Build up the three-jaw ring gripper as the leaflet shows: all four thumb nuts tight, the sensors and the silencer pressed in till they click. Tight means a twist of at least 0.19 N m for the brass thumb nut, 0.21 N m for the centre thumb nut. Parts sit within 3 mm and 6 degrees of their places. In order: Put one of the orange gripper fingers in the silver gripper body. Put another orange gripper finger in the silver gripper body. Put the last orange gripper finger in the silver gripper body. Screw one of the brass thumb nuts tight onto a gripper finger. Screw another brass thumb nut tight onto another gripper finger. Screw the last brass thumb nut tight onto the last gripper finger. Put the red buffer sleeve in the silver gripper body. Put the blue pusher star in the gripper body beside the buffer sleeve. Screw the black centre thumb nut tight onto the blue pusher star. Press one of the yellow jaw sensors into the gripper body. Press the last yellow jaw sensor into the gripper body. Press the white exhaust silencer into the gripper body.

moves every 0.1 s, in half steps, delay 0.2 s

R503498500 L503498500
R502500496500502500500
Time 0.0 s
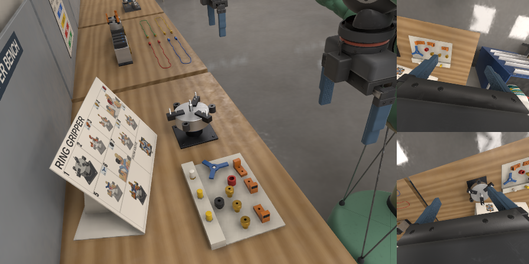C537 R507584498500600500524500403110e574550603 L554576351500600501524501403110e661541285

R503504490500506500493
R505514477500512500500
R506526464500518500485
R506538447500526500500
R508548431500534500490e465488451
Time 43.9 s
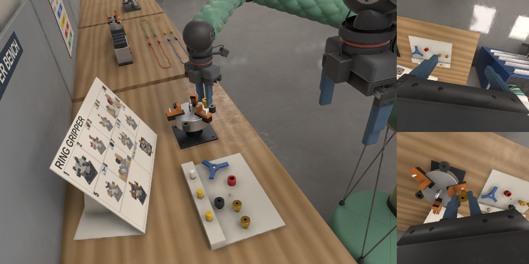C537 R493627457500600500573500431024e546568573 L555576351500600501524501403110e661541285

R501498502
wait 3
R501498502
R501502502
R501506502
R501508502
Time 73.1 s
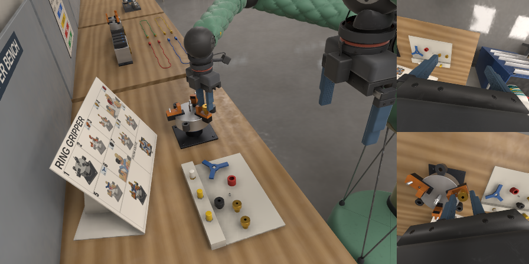C537 R493632457500600500565500424032e544574573 L555576351500600501524501403110e661541285

hold
hold
R502498503500508500500
R502498503500546500500
R502498503500586500500
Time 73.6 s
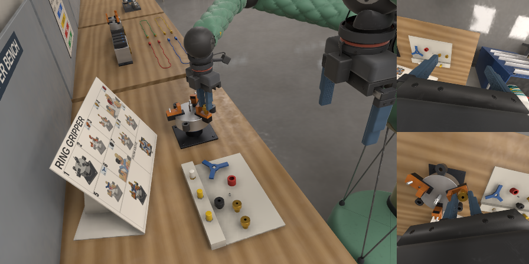C537 R493632457500600500566500425024e544573573 L555576351500600501524501403110e661541285

R504498502500604500500e497490490
R504498502500604500500
R504498502500608500500e498486487
R504498502500608500500
R504498502500606500500e498486487
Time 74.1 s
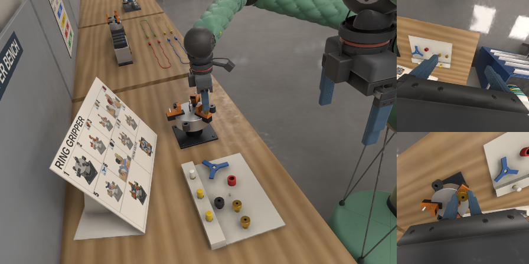C537 R493632457500600500498500400024e545571573 L555576351500600501524501403110e661541285

R502498503500608500500
R504498502500608500500e497484482
R504498502500608500500
R504498502500608500500e498484484
R504498502500608500500
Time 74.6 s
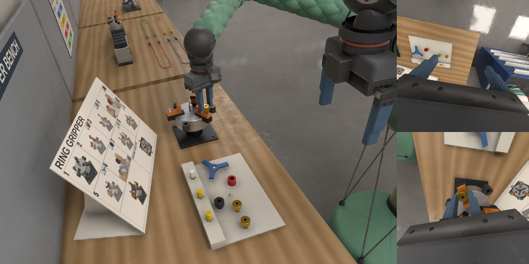C537 R493632457500600500414500449024e546565572 L555576351500600501524501403110e661541285

R504498502500606500500e498484484
R504498502500608500500
R504498502500608500500e499480481
R504498502500608500500
R502498503500608500500
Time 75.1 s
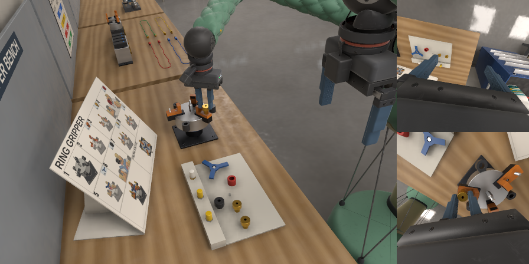C537 R493632457500600500411500545024e548559571 L555576351500600501524501403110e661541285

R502498503500606500500e499480478
R502498503500608500500
R501498502500602500500e500476476
R501496502500578500500
R501496502500546500500
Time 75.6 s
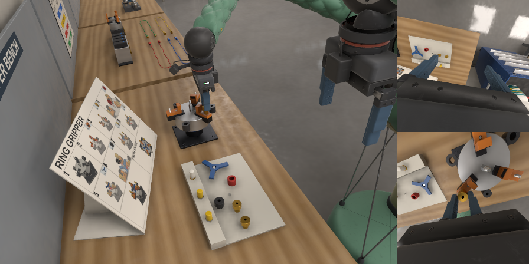C537 R493632457500600500491500600025e550552569 L555576351500600501524501403110e661541285

R501496502500524500500
R502496503500512500500
hold
hold
R502496503500526500500
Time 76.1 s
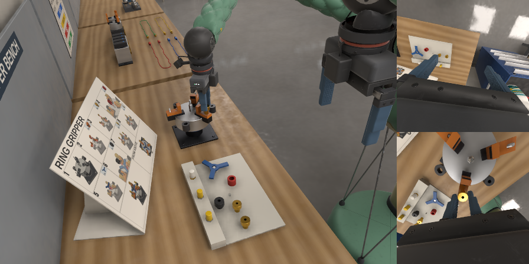C537 R493632457500600500532500595024e551548567 L554576351500600501524501403110e661541285

R501496502500552500500
R501496502500560500500e498486477
R502496503500560500500
R502496503500548500500
R502496503500534500500
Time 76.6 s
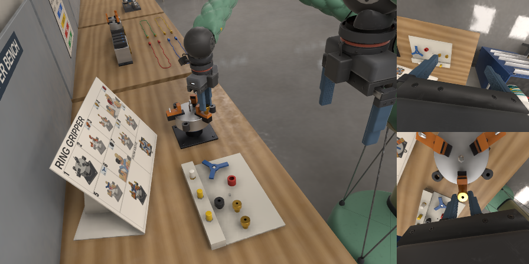C537 R493632457500600500559500581025e552546566 L555576351500600501524501403110e661541285

R502496503500522500500
R502498503500510500500
R502498503500504500500
hold
hold
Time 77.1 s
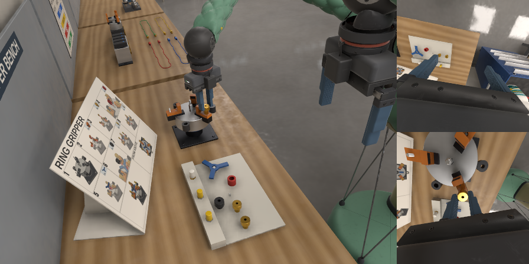C537 R493632457500600500579500561025e553543565 L555576351500600501524501403110e661541285

R502498503500500500510
R502498503500500500507
hold
hold
R501496502
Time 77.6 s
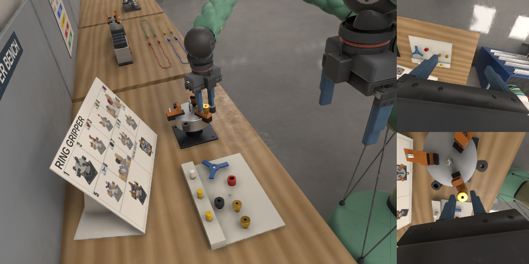C537 R493632457500600500579500561034e553543565 L555576351500600501524501403110e661541285

hold
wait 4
R502492503
R501484502
R502476496500494500500
R505472487500486500500
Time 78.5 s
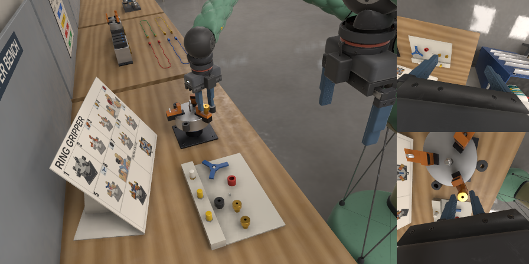C537 R493631457500600500579500561031e553543565 L555576351500600501524501403110e661541285

R509474471500474500500
R512480455500462500503
R515490435500444500500e471512442
R518500418500430500500e465520429
R523512401500416500500e458532417
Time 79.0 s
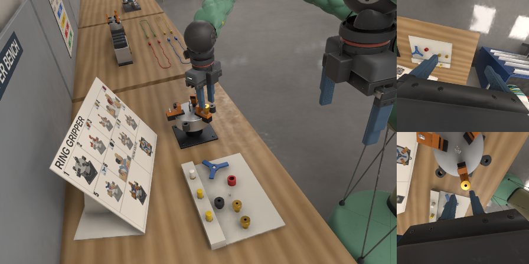C537 R495625450500600500567500575031e552542561 L555576351500600501524501403110e661541285

R526524391500408500500e454544407
R525528389498404501500e456548404
R527530386497400500503e459552397
R527530386498400501500
R527532386498402501500
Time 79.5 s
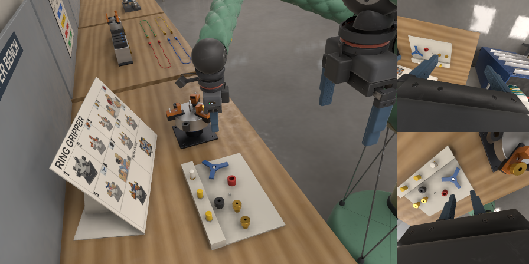C537 R500630423500600501494499600034e543548540 L554576351500600501524501403110e661541285

R524532392500408500500
R525536397500412500500
R520538415498426501500e486552412
R518540431497438500500e490548424
R511534453497456500500
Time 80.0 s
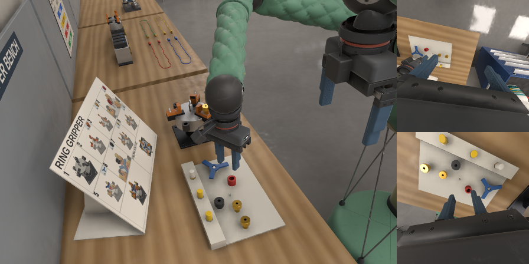C537 R507639392500600501418499558037e536561514 L555576351500600501524501403110e661541285

R510530466498468501500
R506522484498484501500
R504518495
R501510502500500500500
hold
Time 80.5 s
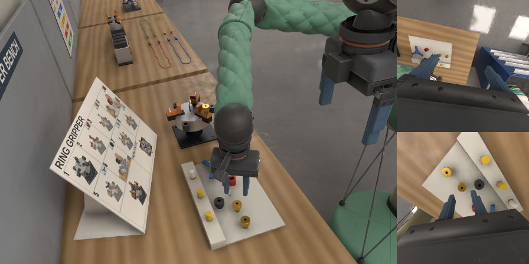C537 R510649379500600500402500522037e534569502 L555576351500600501524501403110e660541285

R501498502
hold
hold
hold
R501502502
R503512500
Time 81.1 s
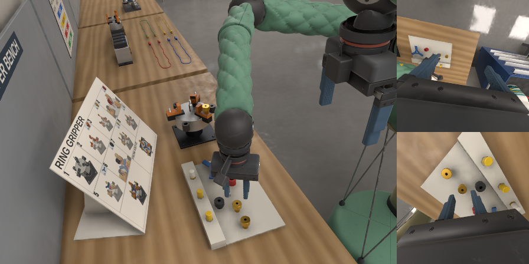C537 R510651379500600500402500522037e534570501 L555576351500600501524501403110e661541285

R503524500
R502534499
R502532499
R503526500
R502512503
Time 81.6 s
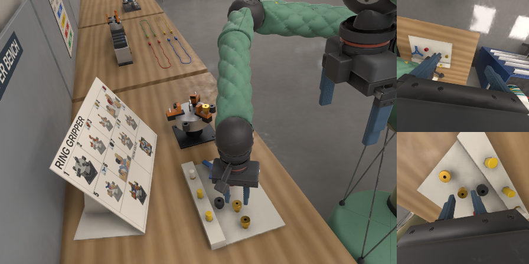C537 R510658378500600500402500522037e534573500 L555576351500600501524501403110e660541285

R502502503
hold
R501498502498500501463
R501498502
hold
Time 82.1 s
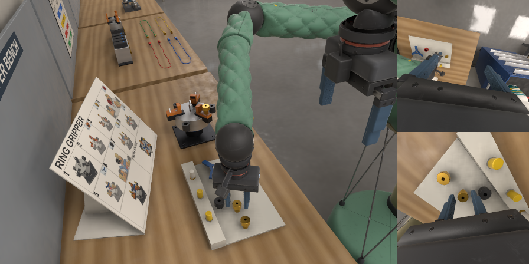C537 R510660378500600500402500522037e533575500 L555576351500600501524501403110e661541285

hold
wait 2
R502488503
R502480503
R501464502
R501450504500498500500
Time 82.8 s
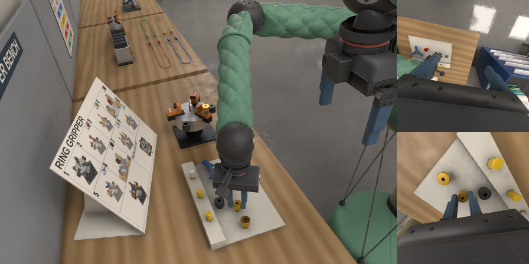C537 R510660378500600500402500522024e533575500 L555576351500600501524501403110e660541285

R497436510500494500500
R493430517500488500500
R486428532500476500500
R476430549500462500500e502484530
R465444569500448500500
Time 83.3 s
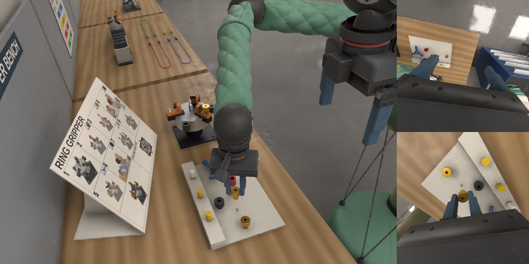C537 R509647380500600500402500517024e534569503 L555576351500600501524501403110e661541285

R457452584502436499500
R448466600502426499500
R444474608500418500500
R440478613500412500500e498524577
R440476613500410500500e501522575
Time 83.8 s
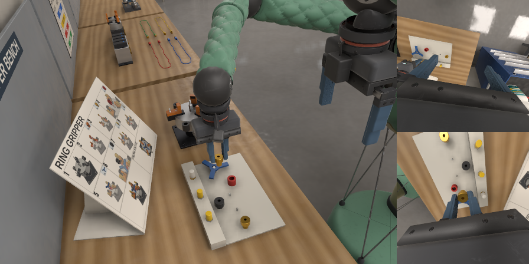C537 R499633399500600500406500466024e534567521 L555576351500600501524501403110e660541285

R443476609500414500500e503522567
R442478612500412500500
R440478613500410500500
R440480613501412502500
R444482608501416502500e508518546
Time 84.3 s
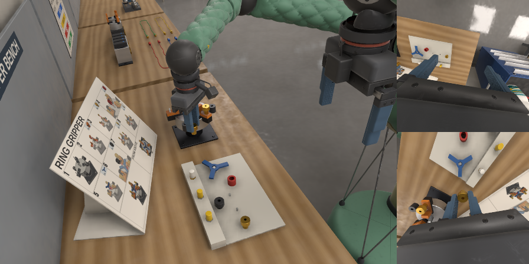C537 R482628429500600499461500408024e536571544 L555576351500600501524501403110e661541285

R448484603500420500500e508514539
R455490586500432500500
R464500570501446502500
R474506553501460502500
R484508536500472500500
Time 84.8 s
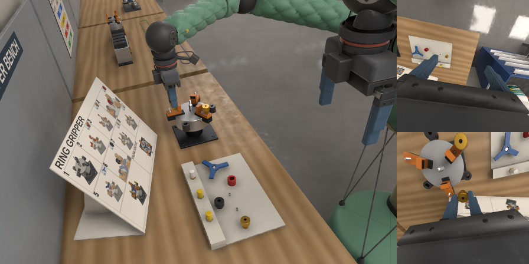C537 R467624456500600499535499406024e539575561 L555576351500600501524501403110e661541285

R492510520500484500500
R499512508
R501506502
R501500502
hold
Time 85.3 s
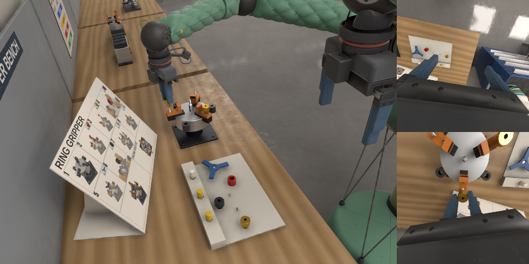C537 R462627464500600500555500417024e540578565 L554576351500600501524501403110e661541285

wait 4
R503498500
hold
hold
hold
R502498503
R502500503
R501506502
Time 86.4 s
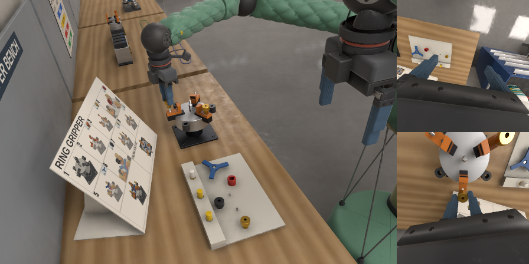C537 R462628464500600500555500416024e540579565 L555576351500600501524501403110e661541285

R501508502
R501510502
R502510503
R504508502
R504504502
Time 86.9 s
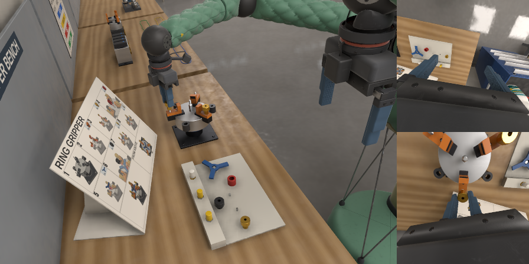C537 R462630464500600500555500416024e540580565 L555576351500600501524501403110e661541285

R503500500500498500500
hold
hold
R503500500500546500500
R503500500500594500500e494498485
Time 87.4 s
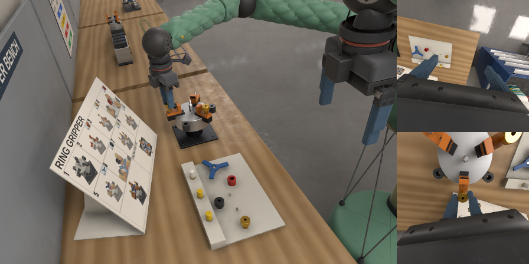C537 R462632464500600500556500417024e540580565 L555576351500600501524501403110e661541285

R503500500500610500500
R503500500500610500500e496492483
R503500500500610500500
R503500500500610500500
R503500500500610500500e496494483
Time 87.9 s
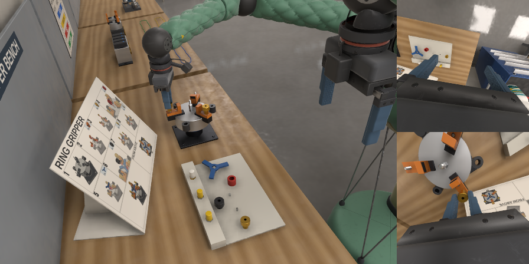C537 R462632464500600500483500401024e540578565 L555576351500600501524501403110e661541285

R503500500500612500500
R503500500500608500500
R503500500500608500500e496492483
R503500500500610500500
R503500500500610500500
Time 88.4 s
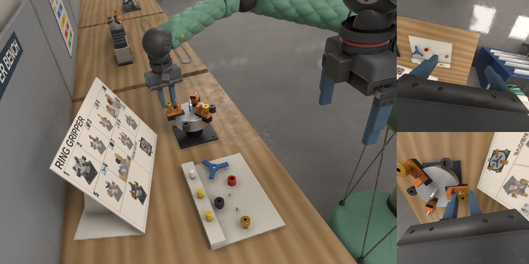C537 R462632464500600500406500466024e541574565 L555576351500600501524501403110e661541285

R503500500500612500500e496494483
R503500500498610501500
R503500500498612501500
R503500500500614500500e496490481
R503500500500610500500
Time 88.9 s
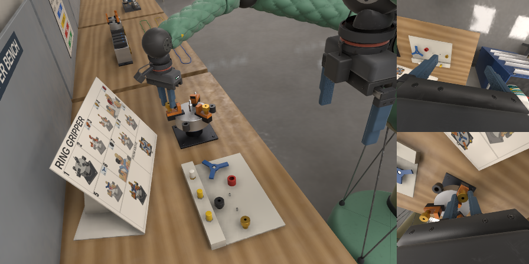C537 R462632464500600500422500563024e541570564 L555576351500600501524501403110e661541285

R503500500500608500500
R503500500500610500500e498486480
R503498500500614500500
R503498500500610500500
R503498500500610500500
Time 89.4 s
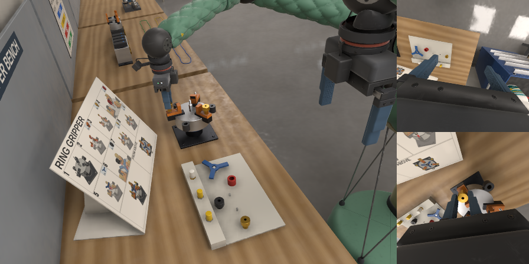C537 R462632464500600500516500599024e542565563 L555576351500600501524501403110e661541285

R503498500500610500500e497486478
R503498500500612500500
R503498500500610500500
R503498500500602500500e499482474
R503498500500566500500
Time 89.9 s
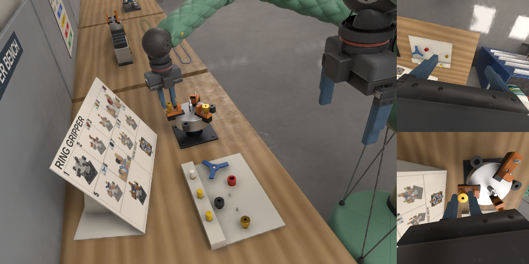C537 R462632464500600500594500535024e544559561 L555576351500600501524501403110e661541285

hold
hold
hold
R503498500500500500510
R503498500500500500507
hold
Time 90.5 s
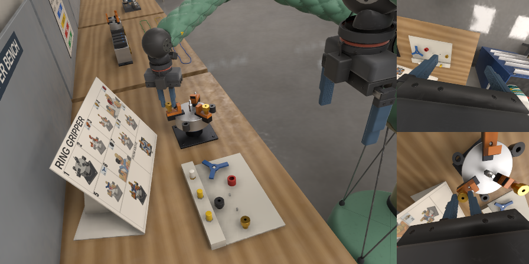C537 R462632464500600500599500486024e545555559 L554576351500600501524501403110e661541285

hold
R501496504498474501500
R502496506498430501500
R503498505500400500500
R501496502500388500500
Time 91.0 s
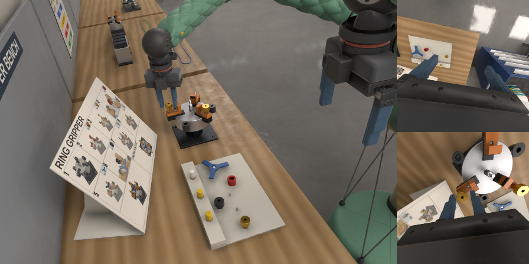C537 R462632464500600500600500494034e545556559 L555576351500600501524501403110e661541285

R501498502500390500500
R501498502500392500500e486530490
R501498502500388500500
R501496502500388500500
R502496503500390500500e489526491
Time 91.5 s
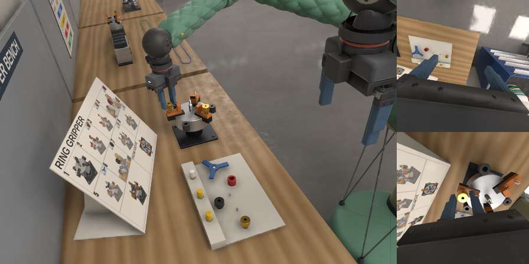C537 R462632464500600500560500580031e543563562 L554576351500600501524501403110e661541285

R504498502500392500500
R503496500500390500500
R501498502500388500500e489524488
R501498502499390498500
R502498503500390500500
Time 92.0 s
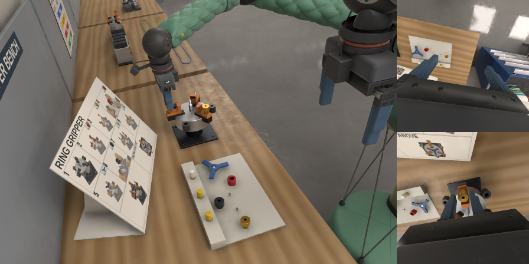C537 R462632464500600501460499592031e542568563 L555576351500600501524501403110e661541285

R502498503498388501500
R502498503500390500500e490522490
R502498503500388500500
R501496502500390500500
R501498502500390500500e491520487
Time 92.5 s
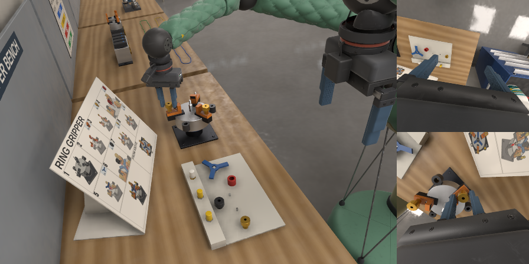C537 R462632464500600500401500512031e541573564 L555576351500600501524501403110e661541285

R501498502499390498500
R501496502499390498500
R502496503500388500500e491520487
R502498503500390500500
R503498500500392500500
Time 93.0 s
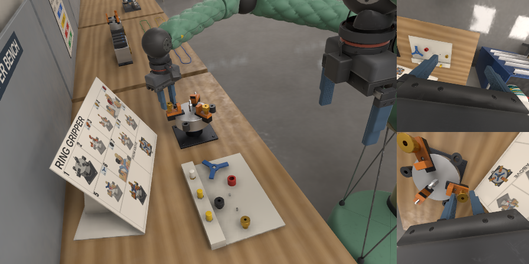C537 R462632464500600500440500420031e540577565 L555576351500600501524501403110e661541285

R503498500500390500500e492516486
R501496502500390500500
R501496502500414500500
R502498503500458500500
R502498503
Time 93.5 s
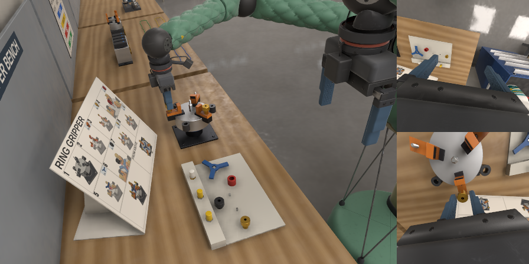C537 R462632464500600500539500408031e540580565 L555576351500600501524501403110e661541285

hold
R501498502500502500469
hold
hold
hold
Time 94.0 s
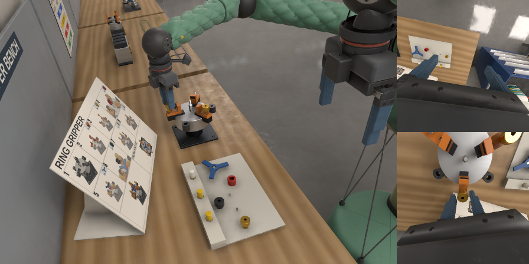C537 R462632464500600500555500417031e539580565 L555576351500600501524501403110e661541285

hold
hold
R504498502500524500500
R504498502500568500500e495498486
R504498502500600500500
R504498502500612500500
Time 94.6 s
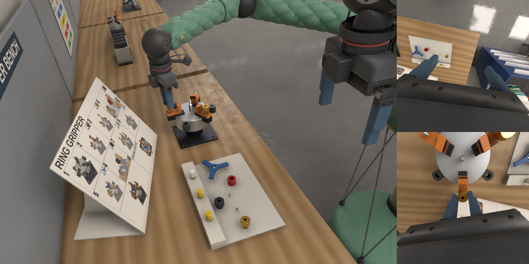C537 R462632464500600500543500410024e539580565 L554576351500600501524501403110e661541285

R503498500500610500500e496494483
R503496500500612500500
R503496500500614500500
R503496500500610500500e496492483
R503496500500612500500
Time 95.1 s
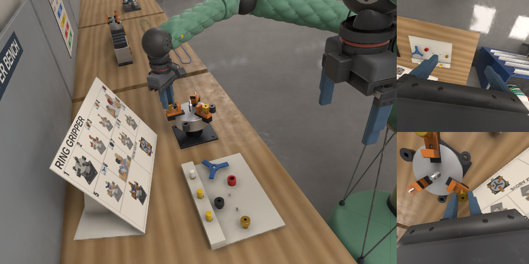C537 R462632464500600500445500416024e540577565 L555576351500600501524501403110e661541285

R503496500500612500500
R503496500500612500500
R503496500500610500500e495492482
R503496500500612500500
R503496500500610500500e496488481
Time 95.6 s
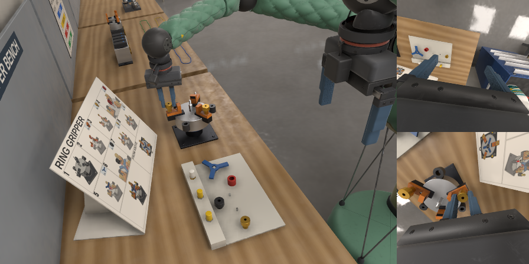C537 R462632464500600500400500506024e541574565 L555576351500600501524501403110e661541285

R503496500500612500500
R503496500500612500500
R503496500500612500500e496488481
R503496500500610500500
R503496500500612500500
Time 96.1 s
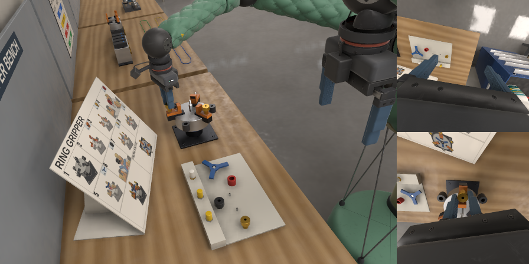C537 R462632464500600500455500589024e542569564 L555576351500600501524501403110e661541285

R501496502500612500500
R501496502500612500500e495486476
R501496502500610500500
R501496502500608500500
R501496502500610500500e495488476
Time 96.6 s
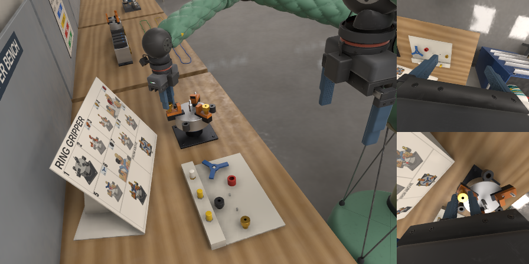C537 R462632464500600500555500583024e543564562 L555576351500600501524501403110e661541285

R501496502500612500500
R501496502500610500500
R502496503500588500500e497484475
R504496502500540500500
hold
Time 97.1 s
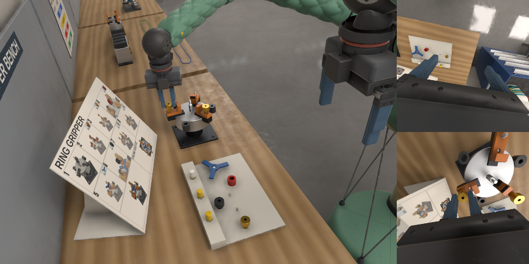C537 R462632464500600500600500497024e544558560 L555576351500600501524501403110e661541285

hold
R504496502500500500500
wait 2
R504496502500500500510
R504496502500498500508
hold
